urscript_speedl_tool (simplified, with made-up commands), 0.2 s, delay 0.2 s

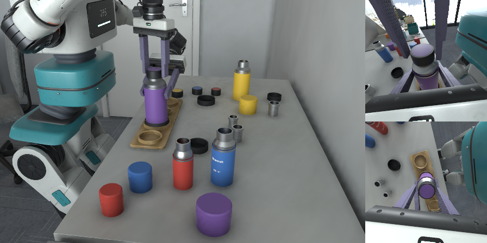R -89 296 1011, 0 100 1, -83 0 56, 67. L -93 370 1006, -27 50 -82, -95 0 31, 75. Base. Camera 501, 0 43 90, 100 0 0

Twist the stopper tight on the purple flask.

right: speedl(in_tool([0.000, 0.000, 0.000, 0.00, 0.00, 0.00]), a=5)
right: rq_move(200)
left: speedl(in_tool([0.000, 0.000, 0.000, 0.00, 0.00, 0.00]), a=5)
left: rq_move(125)
set_base([0.000, 0.000, 0.00])
